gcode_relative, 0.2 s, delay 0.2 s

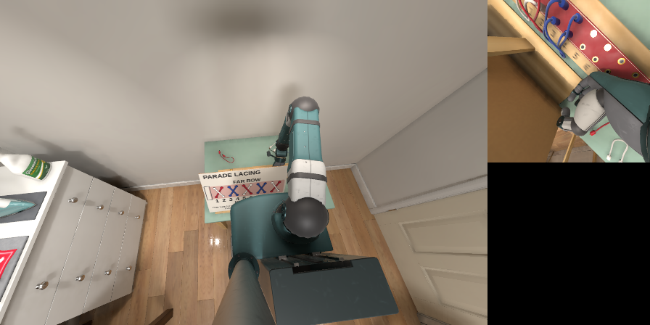R 291 -47 75, -99 9 -8, 10 17 -98, 8, tips 18 30 106, 18 63 108, 6 43 74. Base. Head -6 63. Camera 3 167 965, 45 -4 -89, -10 -100 0

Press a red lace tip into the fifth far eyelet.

G91 G1 X-8.9 Y-15.6 Z-2.6 A11.9 B-5.2 C9.5 S8.8
